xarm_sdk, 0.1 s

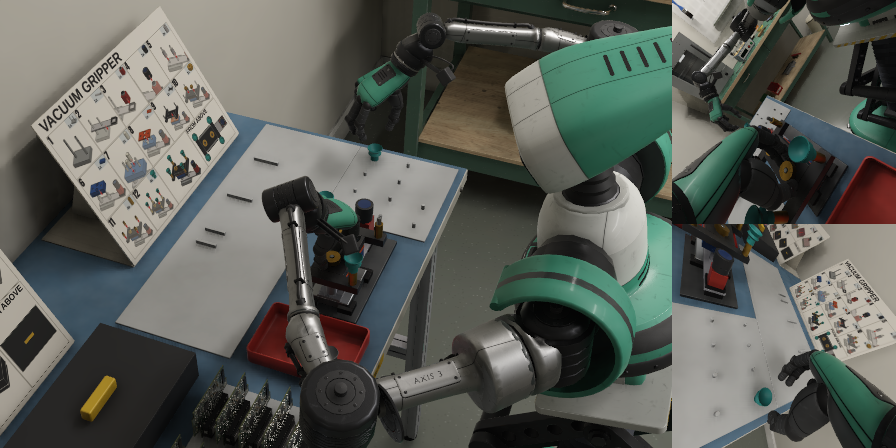R 506 -355 70, 7 -8 -99, 70 71 0, 44, tips 15 18 124, 23 77 125, 6 76 125, -10 40 66, -21 39 59. L 438 47 107, 15 -6 -99, 35 94 0, 25, tips 16 -27 124, 24 -68 126, 7 -67 126, -10 -40 63, -21 -39 57. Base. Camera 28 1088 1169, 27 -70 -66, -93 -36 0
right.set_servo_cartesian([505.7, -354.8, 70.3, -179.7, 6.2, 135.4])
right.set_gripper_position(388)
right.move_thumb(15.4, 17.5, 123.9)
right.move_index(23.4, 76.5, 125.2)
right.move_middle(6.0, 76.1, 125.2)
right.move_ring(-9.5, 40.1, 66.2)
right.move_little(-21.3, 39.5, 59.5)
left.set_servo_cartesian([438.4, 46.6, 106.5, -179.9, 9.1, 159.6])
left.set_gripper_position(223)
left.move_thumb(15.5, -27.3, 124.2)
left.move_index(24.1, -67.6, 125.6)
left.move_middle(6.5, -67.3, 125.7)
left.move_ring(-9.5, -40.2, 62.5)
left.move_little(-21.3, -38.9, 56.6)
base.move(0.0, 0.0, 0.0)

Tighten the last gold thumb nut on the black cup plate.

right.set_servo_cartesian([505.9, -355.2, 70.3, -179.7, 6.3, 135.4])
right.set_gripper_position(390)
right.move_thumb(15.3, 18.1, 123.9)
right.move_index(23.3, 76.6, 125.1)
right.move_middle(6.8, 75.8, 125.1)
right.move_ring(-9.5, 40.1, 66.3)
right.move_little(-21.5, 39.2, 58.9)
left.set_servo_cartesian([437.6, 45.6, 106.2, -180.1, 9.3, 186.2])
left.set_gripper_position(260)
left.move_thumb(15.7, -26.2, 124.3)
left.move_index(24.1, -70.0, 125.6)
left.move_middle(6.5, -69.1, 125.6)
left.move_ring(-9.6, -40.3, 62.6)
left.move_little(-20.9, -38.9, 56.6)
base.move(0.0, 0.1, 0.0)
